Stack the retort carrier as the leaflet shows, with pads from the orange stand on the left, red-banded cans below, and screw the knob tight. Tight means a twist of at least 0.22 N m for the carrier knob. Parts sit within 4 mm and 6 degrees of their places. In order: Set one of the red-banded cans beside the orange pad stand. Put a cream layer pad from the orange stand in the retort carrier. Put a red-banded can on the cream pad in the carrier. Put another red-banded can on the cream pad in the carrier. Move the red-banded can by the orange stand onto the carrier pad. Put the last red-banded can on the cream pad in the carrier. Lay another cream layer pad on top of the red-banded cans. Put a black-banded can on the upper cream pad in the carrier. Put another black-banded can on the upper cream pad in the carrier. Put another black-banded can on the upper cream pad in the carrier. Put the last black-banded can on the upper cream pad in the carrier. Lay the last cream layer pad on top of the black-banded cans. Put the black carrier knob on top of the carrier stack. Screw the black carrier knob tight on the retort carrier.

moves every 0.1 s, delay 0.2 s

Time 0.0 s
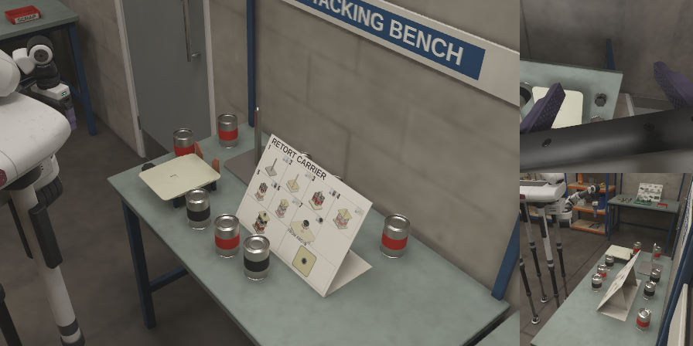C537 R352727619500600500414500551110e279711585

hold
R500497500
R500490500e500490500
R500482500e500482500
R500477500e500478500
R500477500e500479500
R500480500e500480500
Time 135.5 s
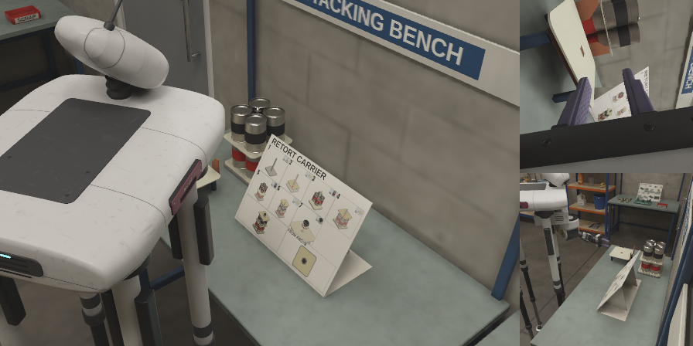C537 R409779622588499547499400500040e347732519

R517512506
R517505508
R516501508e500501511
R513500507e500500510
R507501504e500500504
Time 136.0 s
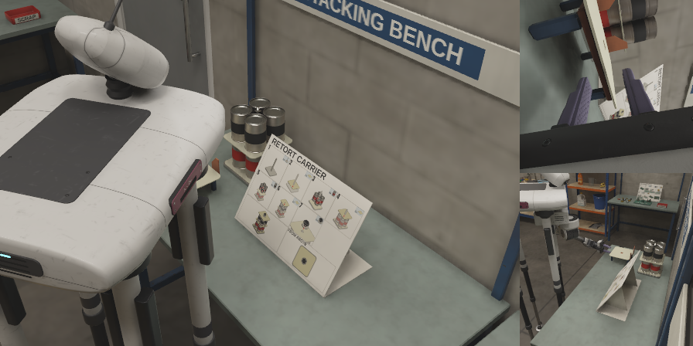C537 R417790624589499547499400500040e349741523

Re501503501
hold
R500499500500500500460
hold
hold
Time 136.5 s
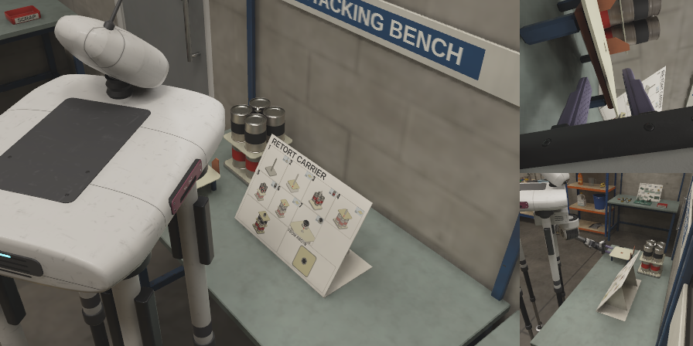C537 R421790626589500546499400500040e349741526

hold
hold
hold
hold
hold
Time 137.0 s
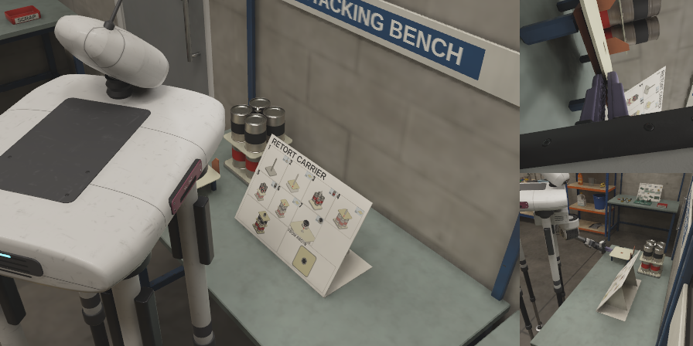C537 R421790626589500546499400500005e349741525

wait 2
R498490499
R496478498
R495465498500501500500
R495457499501502498500
R501452503501503496500
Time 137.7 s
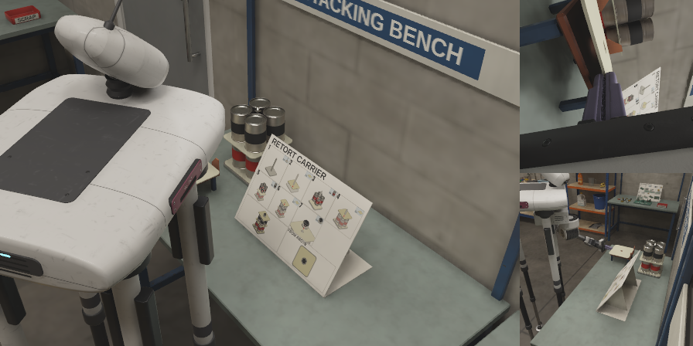C537 R420784625589500546500400500002e348738524

R508450508501505495500e496478508
R517451512501507494500e497482518
R524454514502507493500e499491522
R529457516502506493500
R532460517501505494500
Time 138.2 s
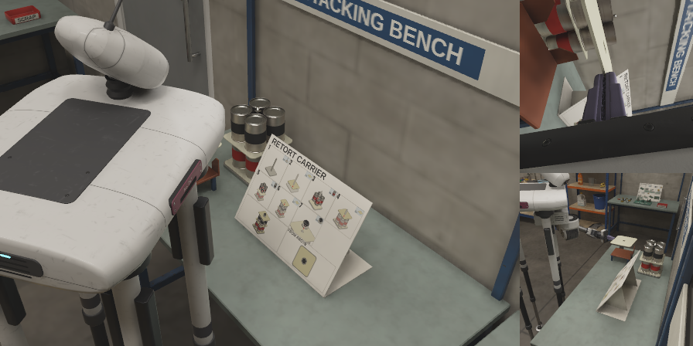C537 R424758629592492538492400499002e346726527

R534464518501504496500
R536467519
R538471521500498500500
R541476522499495503500e506491529
R543483523499494505500
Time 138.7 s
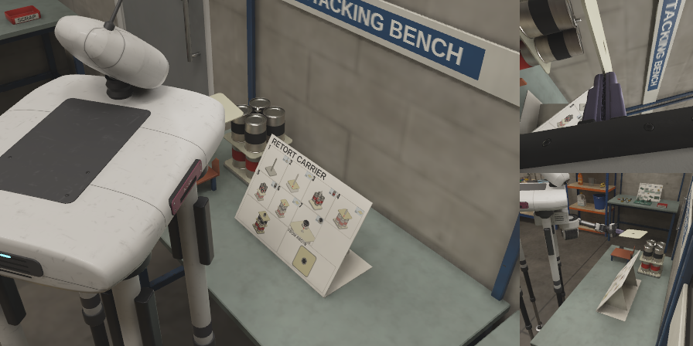C537 R442738639594485531485401498002e347724541

R545490523499493507500
R546499524498492507500
R546506524498493506500
R543514522499495505500
R537520519500496504500
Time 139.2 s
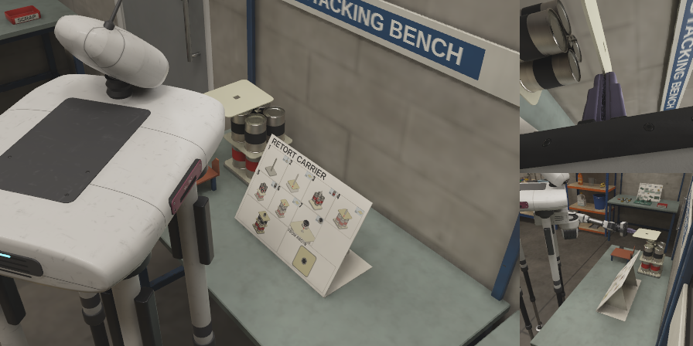C537 R466732651591495542495400500002e352721559

R526521512
R514518506
R505511503
hold
hold
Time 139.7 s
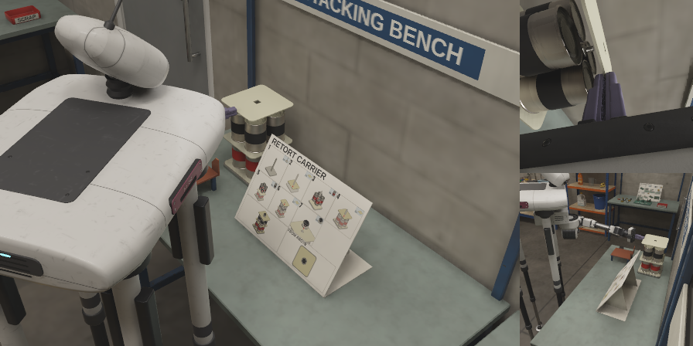C537 R481740658589499546499400500002e360731574

hold
R501506500
R501512500499500500500
R501513501
R500511501500499500500
R500510500
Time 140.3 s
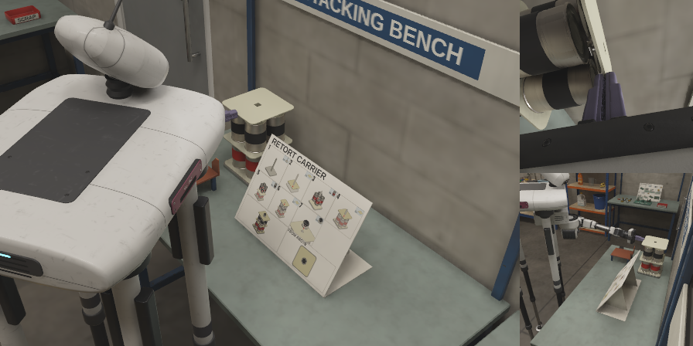C537 R481743658589500546499400500002e361733574

R500508499500500500515
R500505500500500500512
hold
R500500500
hold
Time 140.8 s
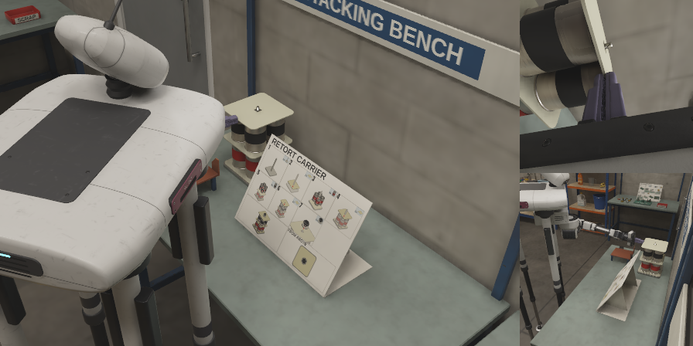C537 R482748658589500546499400500002e362737573

hold
hold
hold
R491500495
R482498491
R482489493499501499500
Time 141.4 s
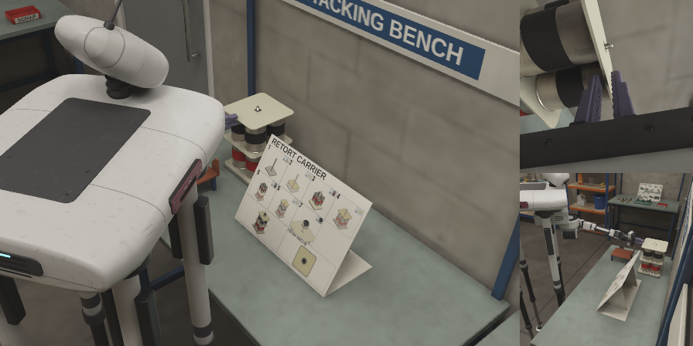C537 R482748659588500547499400500014e362737573

R486480495496504498540
R482473494490509496540
R473469493484513495540e495429499
R467474491479517497540
R464483491477520501540
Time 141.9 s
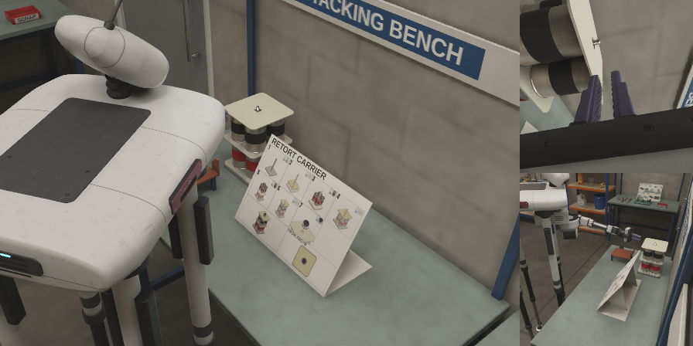C537 R473741655591500541496400508014e356724568

R461492493476520506538
R458499496476519511500e521454513
R457506501479518517500e519477518
R455514506481517521500e517496524
R455522511483515525500e517509528
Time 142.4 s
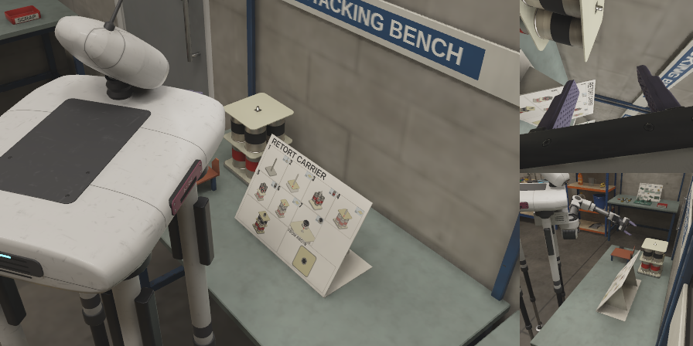C537 R452732651599516506511413548075e362688571

R456529514485512528500e522508531
R458535514487509529500e525507531
R461540512489506531500e525507530
R464544510491503532500e521508524
R467546508493500532500e518507520
